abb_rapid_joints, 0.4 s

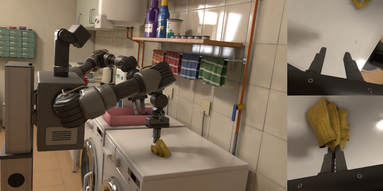R joints 112 -4 -114 86 -69 23 87, 520 -11 899, 0 -6 -100, -100 -4 0, 4. L joints 120 44 -106 117 -62 19 -80, 502 200 995, 13 -35 -93, -93 -36 0, 40. Torso joints 638. Base. Camera -50 -1242 1375, 36 92 -18, 93 -35 8
T_ROB_R: MoveAbsJ [112.1,-3.8,-114.1,86.1,-69.4,23.5,86.6], vmax, fine, tool0;
T_ROB_R: g_MoveTo 4.0;
T_ROB_L: MoveAbsJ [119.9,43.6,-106.1,116.7,-61.7,19.0,-80.0], vmax, fine, tool0;
T_ROB_L: g_MoveTo 39.9;
Set_torso [637.6];
Set_base [0.0,0.0,0.0];

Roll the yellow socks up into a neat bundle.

T_ROB_R: MoveAbsJ [114.3,2.9,-110.9,90.0,-67.2,24.6,82.2], vmax, fine, tool0;
T_ROB_R: g_MoveTo 0.0;
